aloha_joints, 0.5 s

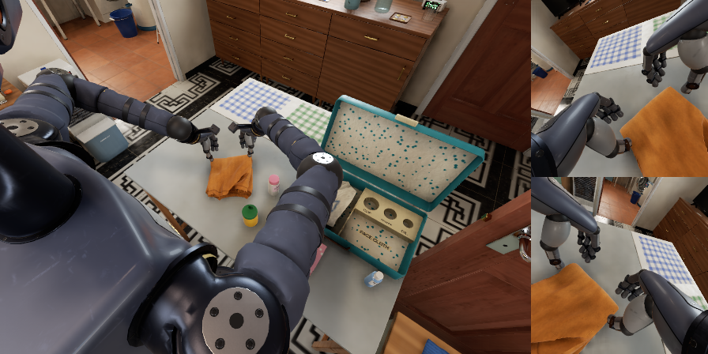R joints 73 -3 -99 54 91 -44 -1, 552 156 75, -20 -1 -98, 51 85 -12, 41, tips 15 19 124, 21 75 125, 4 75 125, -13 75 122, -28 77 109. L joints 69 61 -103 120 30 -66 110, 466 255 71, -2 -20 -98, -87 -48 11, 42, tips 15 -18 124, 21 -75 125, 4 -76 125, -12 -76 122, -27 -78 109. Torso joints 740. Base. Camera 87 -258 765, 47 33 -82, 57 -82 -1
[1.206, 1.071, -1.801, 2.086, 0.522, -1.151, 1.923, 0.44, 0.015, -0.018, 0.124, 0.021, -0.075, 0.125, 0.004, -0.076, 0.125, -0.012, -0.076, 0.122, -0.027, -0.078, 0.109, 1.281, -0.058, -1.725, 0.940, 1.595, -0.763, -0.018, 0.43, 0.015, 0.019, 0.124, 0.021, 0.075, 0.125, 0.004, 0.075, 0.125, -0.013, 0.075, 0.122, -0.028, 0.077, 0.109, 0.740, 0.000, 0.000, 0.000]

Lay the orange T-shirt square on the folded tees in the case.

[1.187, 1.069, -1.805, 2.072, 0.502, -1.132, 1.945, 0.43, 0.015, -0.018, 0.125, 0.021, -0.076, 0.126, 0.004, -0.075, 0.125, -0.012, -0.076, 0.122, -0.027, -0.078, 0.109, 1.221, -0.111, -1.654, 0.838, 1.558, -0.789, -0.084, 0.43, 0.015, 0.019, 0.124, 0.021, 0.075, 0.125, 0.004, 0.075, 0.125, -0.013, 0.075, 0.122, -0.028, 0.077, 0.109, 0.741, 0.000, 0.000, 0.000]
